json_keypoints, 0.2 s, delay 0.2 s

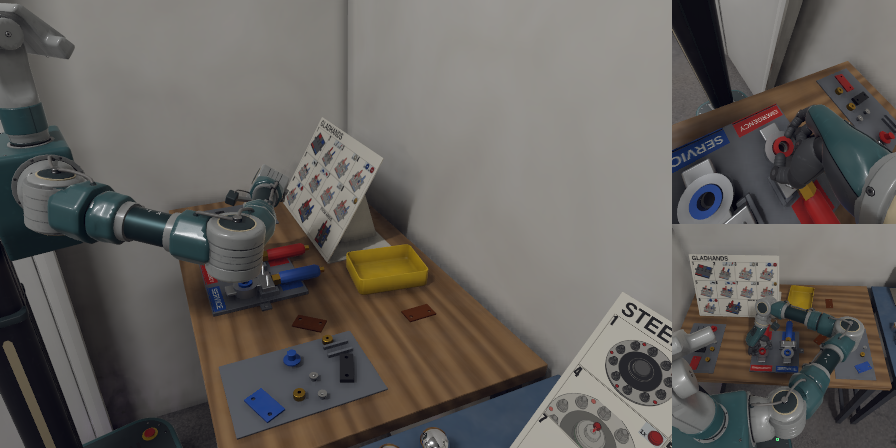R 398 -112 914, -19 -23 -95, -37 92 -15, 16, tips 18 25 107, 17 66 108, 7 45 63, -10 43 56, -22 41 51. Base. Camera 51 -1087 1530, 49 74 -46, 83 -56 -1
{"arm": {"points": [420.5, -84.5, 1028.9, 404.6, -128.5, 916.9, 391.5, -95.8, 911.6], "thumb": [17.8, 24.8, 107.4], "index": [17.2, 66.3, 108.2], "middle": [6.5, 44.5, 62.9], "ring": [-9.8, 42.7, 55.9], "little": [-22.0, 41.4, 51.0]}, "base": [0.0, 0.0, 0.000]}

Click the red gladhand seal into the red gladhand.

{"arm": {"points": [421.8, -83.2, 1026.6, 401.2, -122.7, 914.7, 393.4, -103.5, 911.3], "thumb": [16.9, 28.8, 105.4], "index": [18.6, 59.5, 106.5], "middle": [6.5, 44.6, 62.8], "ring": [-9.9, 42.8, 55.7], "little": [-21.7, 41.4, 51.0]}, "base": [0.0, 0.1, 0.000]}
